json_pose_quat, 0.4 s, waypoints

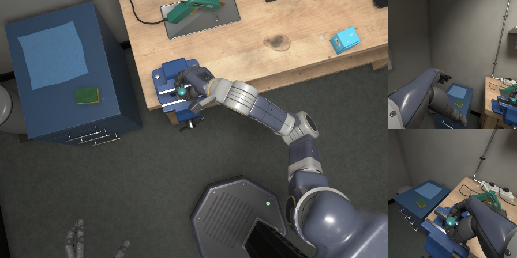R 511 -343 1030, 26 34 -90, 84 -55 3, 17, tips 16 30 124, 24 63 125, 6 63 125, -10 42 56, -22 42 51. L 473 64 1214, 28 -70 -65, -92 -1 -38, 96, tips 15 12 123, 21 -106 124, 4 -106 125, -13 -107 122, -28 -104 102. Camera 372 -176 1899, 6 -10 -99, -87 -49 -1
{"right": {"position": [0.511, -0.343, 1.030], "rotation": [0.091, -0.857, -0.466, -0.201], "gripper": 0.017, "thumb": [0.016, 0.030, 0.124], "index": [0.024, 0.063, 0.125], "middle": [0.006, 0.063, 0.125], "ring": [-0.010, 0.042, 0.056], "little": [-0.022, 0.042, 0.051]}, "left": {"position": [0.473, 0.064, 1.214], "rotation": [0.135, 0.593, -0.689, 0.393], "gripper": 0.096, "thumb": [0.015, 0.012, 0.123], "index": [0.021, -0.106, 0.124], "middle": [0.004, -0.106, 0.125], "ring": [-0.013, -0.107, 0.122], "little": [-0.028, -0.104, 0.102]}}

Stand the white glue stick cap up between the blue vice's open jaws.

{"right": {"position": [0.510, -0.344, 1.033], "gripper": 0.023, "thumb": [0.016, 0.028, 0.124], "index": [0.024, 0.066, 0.125], "middle": [0.006, 0.066, 0.125], "ring": [-0.011, 0.043, 0.056], "little": [-0.022, 0.042, 0.050]}, "left": {"position": [0.460, 0.029, 1.169], "rotation": [0.136, 0.592, -0.688, 0.397]}}
